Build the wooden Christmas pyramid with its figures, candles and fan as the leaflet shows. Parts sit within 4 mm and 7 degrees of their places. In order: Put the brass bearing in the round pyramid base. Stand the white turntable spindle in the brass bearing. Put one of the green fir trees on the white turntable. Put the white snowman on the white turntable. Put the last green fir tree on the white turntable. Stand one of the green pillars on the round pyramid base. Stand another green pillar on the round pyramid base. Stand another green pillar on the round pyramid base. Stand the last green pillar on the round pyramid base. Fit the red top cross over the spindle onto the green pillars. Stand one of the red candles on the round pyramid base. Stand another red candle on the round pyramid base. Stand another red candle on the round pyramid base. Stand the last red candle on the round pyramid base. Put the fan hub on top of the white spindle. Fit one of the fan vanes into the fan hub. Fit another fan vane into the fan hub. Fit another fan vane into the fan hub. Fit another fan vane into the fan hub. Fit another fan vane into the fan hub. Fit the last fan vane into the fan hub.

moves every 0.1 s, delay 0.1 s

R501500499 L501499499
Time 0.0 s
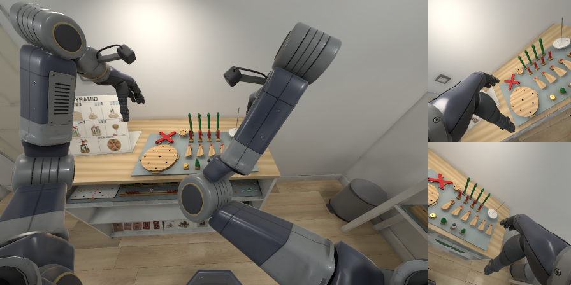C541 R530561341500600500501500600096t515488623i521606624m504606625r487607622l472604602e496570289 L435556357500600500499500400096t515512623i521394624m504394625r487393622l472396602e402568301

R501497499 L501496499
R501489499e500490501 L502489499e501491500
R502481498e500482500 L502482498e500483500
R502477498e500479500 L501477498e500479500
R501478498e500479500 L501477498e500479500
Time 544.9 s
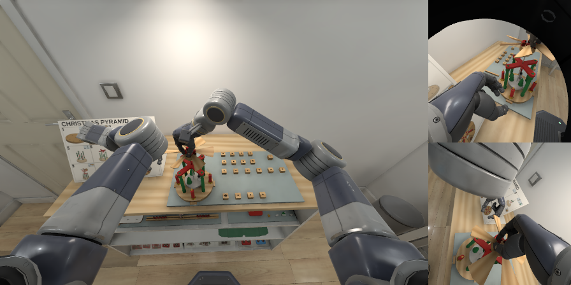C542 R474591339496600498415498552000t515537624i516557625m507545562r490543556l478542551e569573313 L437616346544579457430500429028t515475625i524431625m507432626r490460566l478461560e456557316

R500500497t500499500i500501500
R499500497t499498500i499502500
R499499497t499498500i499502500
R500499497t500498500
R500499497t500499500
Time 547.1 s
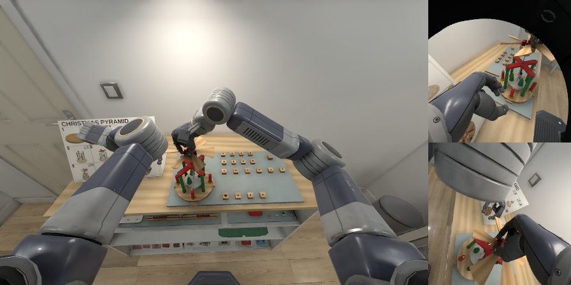C542 R474590338496600498415497552007t515531624i516562625m506544574r490540566l479539559e569572313 L437616346544579457430500429028t515475625i524431625m507432626r490460566l478461560e456557316

R502495499
R502495500t501501500i500498500
R503495501t501507498i501493498m500500498r500500499l500500499
R504497501t500503500i500496500m500499500r500500501l500499500
R504499502t500502501l500500501
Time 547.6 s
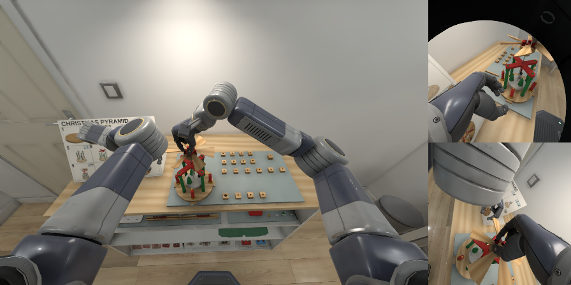C542 R475587339496600498415497552001t515535623i516558624m506544573r490540565l479539559e569570313 L437616346544579457430500429028t515475625i524431625m507432626r490460566l478461560e456557316

R504500502i500500501m500500501r500500501l500500501
R504499501t500502501i500497501
R503499500t500504500i500496500
Rt500505500i501495500
Rt500505500i501495500
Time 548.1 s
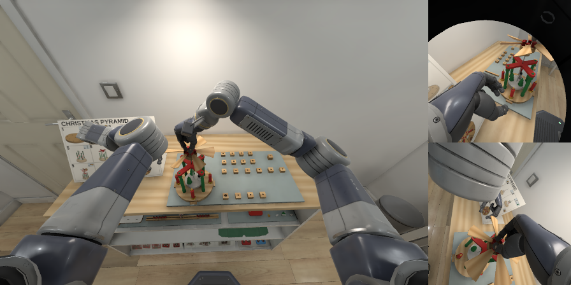C542 R476587340496600498415498552000t515537624i516555626m506544574r490540566l479539560e570570313 L437616346544579457430500429028t515475625i524431625m507432626r490460566l478461560e456557316

Rt500505500
Rt500503499i500496499l500500499
Rt500510497i501490497m500500498r500500498l500500498
Rt502515494i503484494m500500497r500500497l501500497
Rt502518493i504482492m500500497r500500497
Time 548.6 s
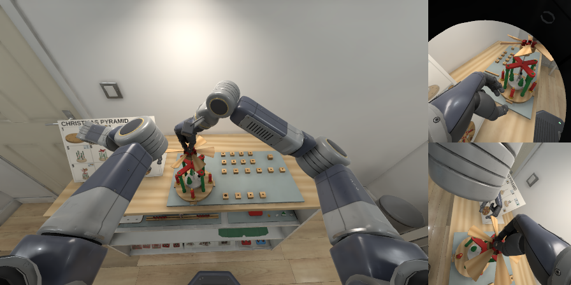C542 R476587340496600498415498552000t515542624i518551626m506544573r490540565l479539558e570570313 L437616346544579457430500429028t515475625i524431625m507432626r490460566l478461560e456557316

Rt502518493i502482492m500500497r500500497l501501497
Rm500500497r500500497
Rm500500497r500500497l500500498
Rm500500497r500500497l500500498
R500500499i501482492m500500497r500500497l500500498
R500501498m500500497l500501498
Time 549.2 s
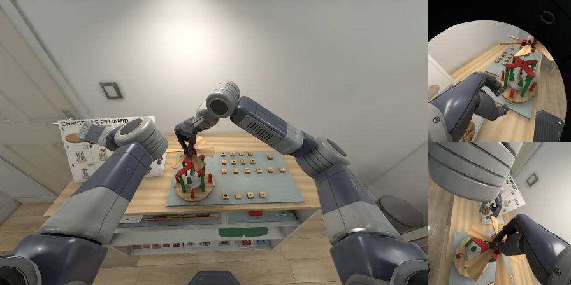C542 R476587340496600498415498552000t514543624i519551626m506544568r490540560l479540554e570570313 L437616346544579457430500429028t515475625i524431625m507432626r490460566l478461560e456557316

R499501497m500500497r500501498l500501498
R499501498m500500497
R500501498m500501498r500501498l500501499
R501501499r499501499l500501499
R501501499m500501499
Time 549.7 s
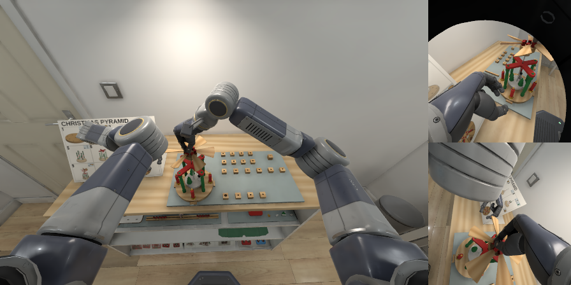C542 R476588339496600498415498552000t514543624i517551626m506544563r490541557l479541552e570571313 L437616346544579457430500429028t515475625i524431625m507432626r490460566l478461560e456557316

R501501499r500501499
Rr500502499
R501500499
R501501499
hold
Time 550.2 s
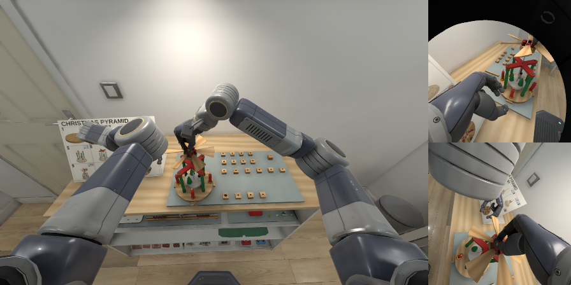C542 R476588339496600498415498552000t514543624i517551626m506545562r490543556l478542551e570571313 L437616346544579457430500429028t515475625i524431625m507432626r490460566l478461560e456557316

R501501499
hold
R500500500
hold
hold
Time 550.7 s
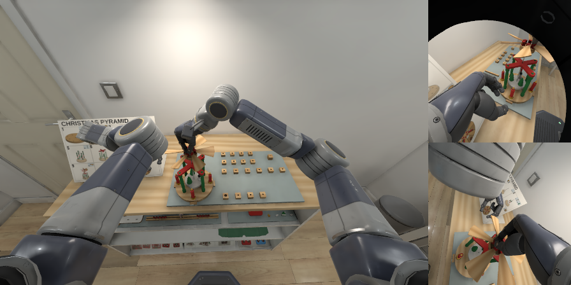C542 R476589340496600498415498552000t514543624i517551626m506545562r490543556l478542551e570572313 L437616346544579457430500429028t515475625i524431625m507432626r490460566l478461560e456557316

hold
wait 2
R501499498
hold
R501498498
R501497499
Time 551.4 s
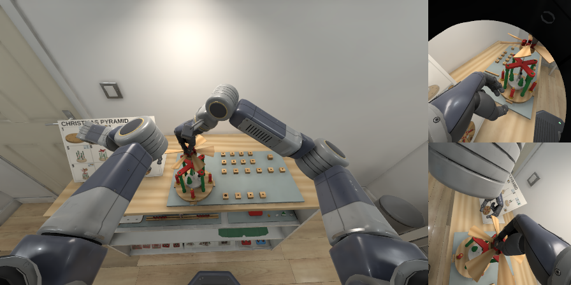C542 R476589340496600498415498552000t514543624i517551626m506545562r490543556l478542551e570571313 L437616346544579457430500429028t515475625i524431625m507432626r490460566l478461560e456557316

R501495499
R501492499
R500488499
R500485498
R502485498
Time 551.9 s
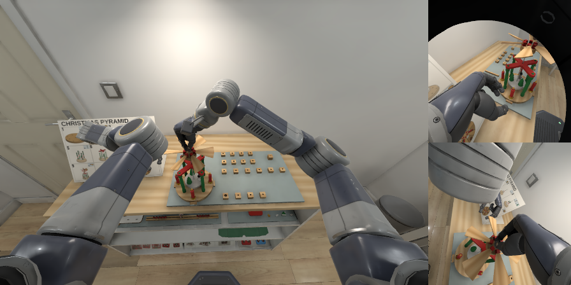C542 R476584340496600498415498552000t514543624i517551626m506545562r490543556l478542551e569568313 L437616346544579457430500429028t515475625i524431625m507432626r490460566l478461560e456557316

R506487498500499500500t503516493
R518490499500495499500t503510496i502488495m500499503r500499502l500499501e512496497
R530492499501490499500t502502498i501497498m500498507r500499504l500499503
R537495498501487500500t501488500i498512500m500499507r500497507l501497506
R540498498501486500500t501496500i499505500m500499508r500498508l501498507
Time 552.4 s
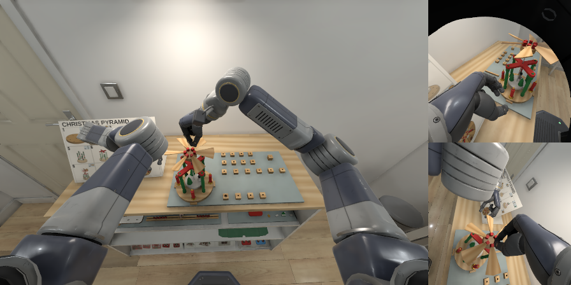C542 R484580340497600498411498546000t514541624i517551625m506544566r490542558l478541552e574568312 L437617346544579457430500429028t515475625i524431625m507432626r490460566l478461560e456557316

R541498499501486499500t500489501i498512500m500500503r500499505
R540499499500487498500t500496500i499505500m500500502r500500502e522505490
R539502498500488498500t500488500i499512500m500500502r500500501
R539504497500490499500t501497500i500504500m500500502r500500501
R539509495500491500500t500490500i500510500
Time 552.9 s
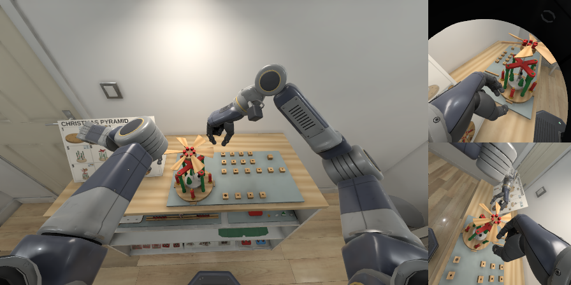C542 R506579339499600499402499521009t515530624i515564625m506543573r490540565l479539559e587572306 L436616346544579457430500429028t515475625i524431625m507432626r490460566l478461560e456557316

R538513493500492499500t500497500i500503500
R538514491501493499500t500489500i500511500e521513482
R538513491501493499500t500496500i500503500
R539513491500493499500t500489500i500510500
R537512492500493499500t500497500i500502500e518507481
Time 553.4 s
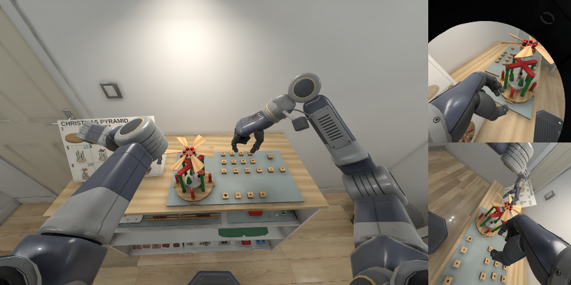C542 R527585336499600500400499506026t515519624i515576625m506543574r490540566l479539559e598581296 L436616346544579457430500429028t515475625i524431625m507432626r490460566l478461560e456557316

R530510493500494499500t500490500i500510500
R521506495500496499500t500484500i500516500e512497488
R510503497t501479500i500522499
R502501499499499500500t501482499i500517499
Rt500488498i500511498
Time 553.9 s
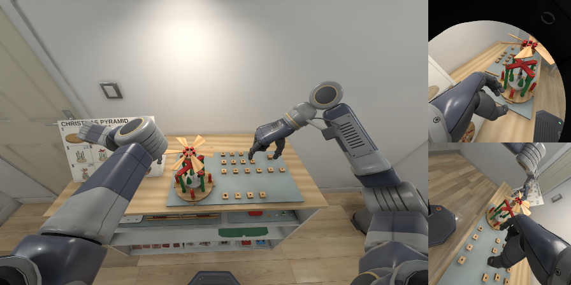C542 R542590333500600500400500497059t515497625i515598625m506543574r490540566l479539559e606583288 L436616346544579457430500429028t515475625i524431625m507432626r490460566l478461560e455557316

R499499499
hold
hold
hold
hold
hold
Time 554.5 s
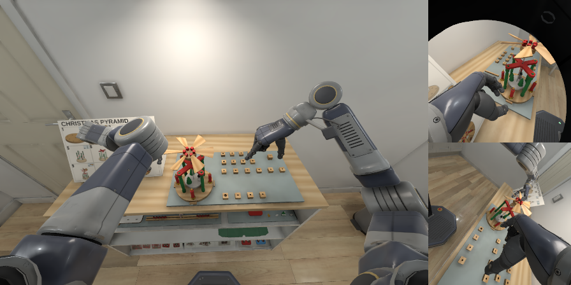C542 R541590333500600500400500496070t515488623i515603625m506543574r490540566l479539559e606583288 L436616346544579457430500429028t515475625i524431625m507432626r490460566l478461560e456557316

R498500499
hold
R499499499
R500499499
hold
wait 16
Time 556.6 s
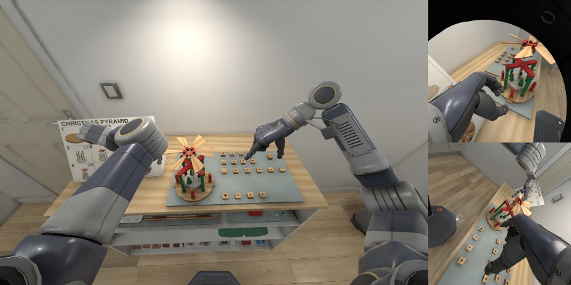C542 R541590333500600500400500496070t515488623i515604624m506543574r490540566l479539559e605583288 L436616346544579457430500429028t515475625i524431625m507432626r490460566l478461560e456557316

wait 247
L496497495e496495500
L491495490e492490500
L486492486e488486500
L483491482t500503500i499497500m500497500e486483499
L482490480t500508500i499492500m500491500e484481498
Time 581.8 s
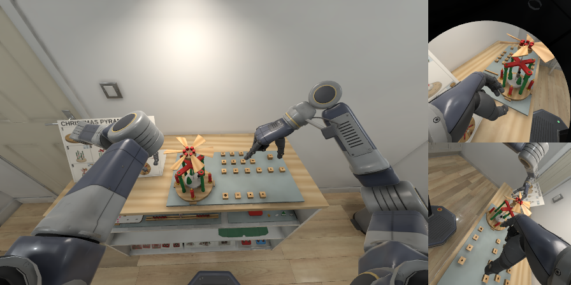C542 R541590333500600500400500496070t515488623i515604624m506543574r490540566l479539559e605582288 L433614342544579457430500429028t515475625i524431625m507432626r490460566l478461560e453552316

L482489480t500503500i500498500m500497500e484481497
L483488480t500509500i500492500m500491500e484481496
L483488480t500503500i500498500m500498500e484482496
L483487480t500510500i500489500m500490500e484483495
L484487479t500502499i500498500m500499499e484482494
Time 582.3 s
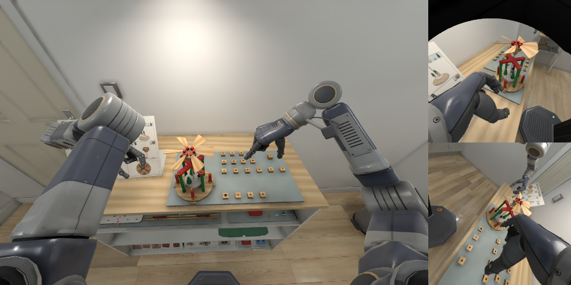C542 R541590334500600500400500496070t515488623i515604624m506543574r490540566l479539559e605582288 L422607331544579457430500429046t515484625i524423625m507422626r490460566l478461560e443539313

L484487479t500509500i500491500m500491500e484483493
L484488480t500502500i500498500m500498500e484485492
L487490484t500510500i500490500m500490500
L492493489t500516500i500484500m500485500e491493496
L496496495t500520499i500482500m500479500
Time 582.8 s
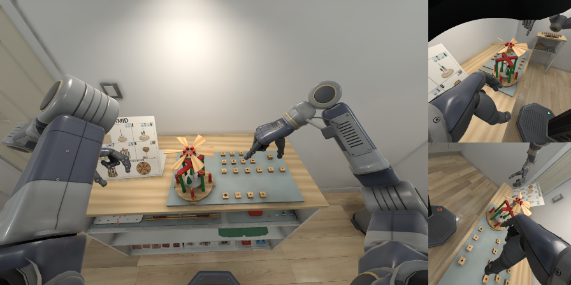C542 R541590333500600500400500496070t515488623i515604624m506543574r490540566l479539559e605582288 L415601322544579457430500429062t515491625i524414626m507414626r490460566l478461560e437532310

Lt500515498
Li500494498
Li500497499
hold
hold
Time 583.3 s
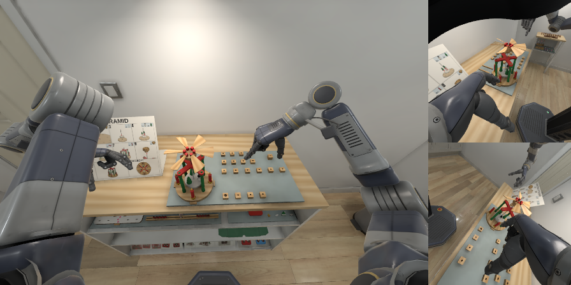C542 R541590334500600500400500496070t515488623i515604624m506543574r490540566l479539559e605582288 L414601321544579457430500429096t515512623i524395624m507394626r490460566l478461560e435531310

hold
hold
hold
hold
hold
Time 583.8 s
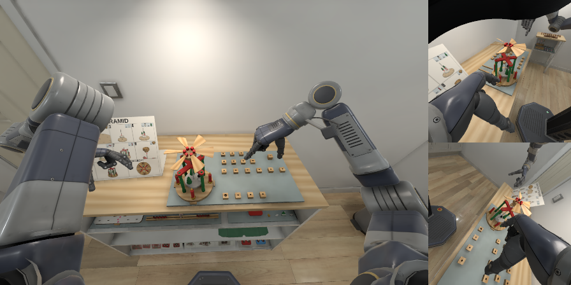C542 R541590334500600500400500496070t515488623i515604624m506543574r490540566l479539559e605582288 L414601321544579457430500429096t515512623i524394624m507394626r490460566l478461560e436531310

hold
hold
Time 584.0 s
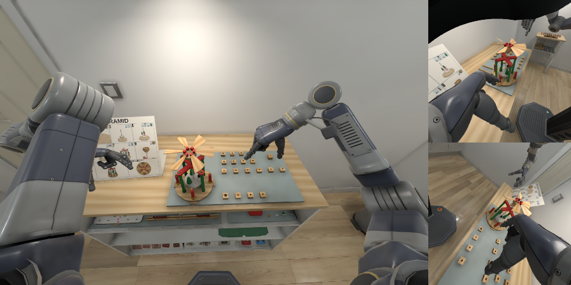C542 R541590334500600500400500496070t515488623i515604624m506543574r490540566l479539559e605582288 L414601321544579457430500429096t515512623i524394624m507394626r490460566l478461560e436531310

hold
hold
hold
hold
hold
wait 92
done
